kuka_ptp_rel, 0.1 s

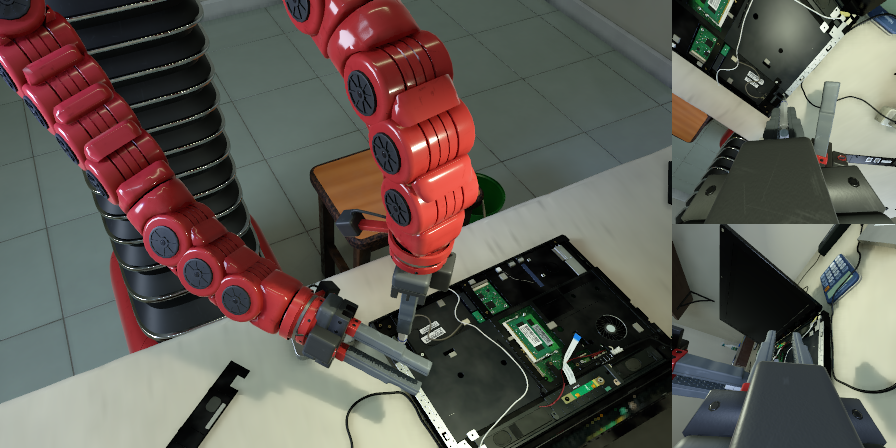R joints -14 15 -3 3 137 -9 -82, 761 173 112, 77 61 -16, 13 -40 -91, 24. L joints -12 32 11 -7 -2 -22 39, 693 197 123, -1 -1 -100, 74 -67 0, 10. Torso joints 732. Camera 1018 -49 763, -60 27 -75, 43 91 -1

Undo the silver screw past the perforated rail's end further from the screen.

R: PTP_REL {A1 -0.05, A2 0.04, A3 0.03, A4 -0.06, A5 0.18, A6 -0.03, A7 -0.13}
L: PTP_REL {A1 -2.31, A2 -0.53, A3 1.38, A4 0.84, A5 0.46, A6 -0.63, A7 10.15}
L: GRIP(0.0)
